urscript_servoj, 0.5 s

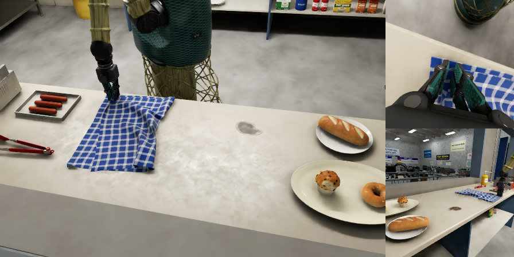R joints 169 15 -45 137 -6 -24 1, 361 -540 22, 0 0 -100, 67 74 0, 14. Torso joints 549. Camera 1691 -841 940, -67 35 -66, 51 86 -6
servoj([2.9507, 0.2683, -0.7910, 2.3970, -0.1110, -0.4189, 0.0134])
rq_move(223)
set_torso([0.549])

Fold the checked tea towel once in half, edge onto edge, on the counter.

servoj([2.9572, 0.2468, -0.8532, 2.3863, -0.0365, -0.4458, -0.1108])
rq_move(210)
